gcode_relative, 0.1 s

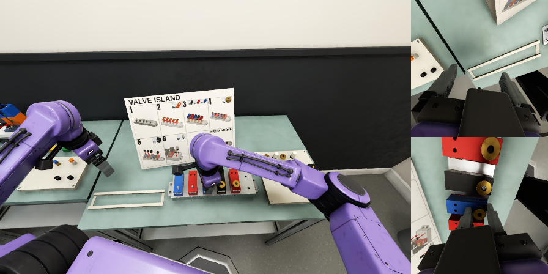R 360 73 80, 0 0 -100, -82 -58 0, 31. L 311 436 148, 0 0 -100, -32 -95 0, 92. Base. Head 14 49. Camera 126 19 609, 64 16 -75, 25 -97 0

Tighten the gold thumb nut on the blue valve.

G4 P0
